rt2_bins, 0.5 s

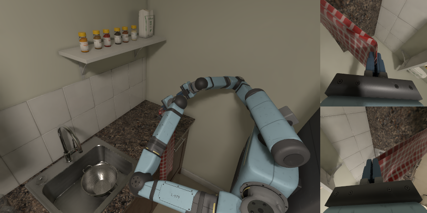R 590 -259 1385, 74 0 -67, -67 0 -74, 3. L 594 -81 1382, 67 -42 -61, 67 0 74, 3. Camera 200 655 1921, 42 -72 -54, -84 -53 6

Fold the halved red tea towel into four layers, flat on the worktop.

0 196 121 122 128 125 128 254 197 121 122 128 126 128 255
